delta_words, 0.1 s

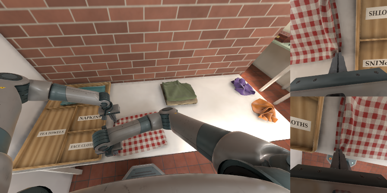R -183 737 144, 3 100 0, 98 -3 19, 2. L -229 735 367, 3 100 1, -98 3 -19, 2. Base. Head -7 51. Camera 1576, 0 78 63, 100 0 0

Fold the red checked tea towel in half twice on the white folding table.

R right 8 up 18 away 1 tipaway 0 close 2 L right 7 up 18 away 1 tipaway 0 close 2 B500500500
